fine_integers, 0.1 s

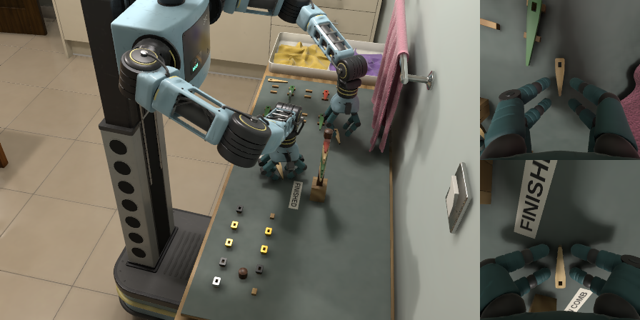R 375 -33 5, 0 0 -100, -91 -42 0, 26, tips 19 -21 109, 19 21 109, -19 21 109, -19 -21 109. L 514 184 54, 0 0 -100, 95 31 0, 27, tips 19 22 131, 19 -21 131, -19 -21 131, -19 21 131. Base. Camera 527 -1064 976, -20 73 -66, 96 27 2
37491,-3293,517,26433,-16910,17,2554,1857,-2060,10940,1857,2114,10941,-1857,2072,10931,-1857,-2084,10926,51415,18380,5388,-18408,-25442,-16,2687,1856,2172,13085,1857,-2135,13094,-1857,-2141,13111,-1857,2118,13095,0,0,0

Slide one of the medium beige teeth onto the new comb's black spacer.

37473,-3276,469,26431,-16908,0,1571,1857,-1554,10945,1857,1614,10941,-1857,1573,10931,-1857,-1584,10925,51419,18381,5383,-18407,-25440,-17,2650,1856,2154,13112,1857,-2100,13061,-1857,-2174,13119,-1857,2085,13087,-18,-13,-2
